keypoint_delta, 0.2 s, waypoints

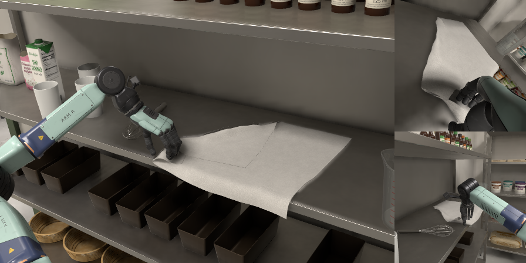R -142 618 1086, 1 100 -1, 97 -1 -23, 40, tips 15 19 125, 21 74 126, 4 74 125, -12 75 121, -28 77 109. Camera 640, -4 46 89, 100 8 0

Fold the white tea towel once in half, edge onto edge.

R500500500507501499495501501t500506500i500495500m500496500r500495500l500495500
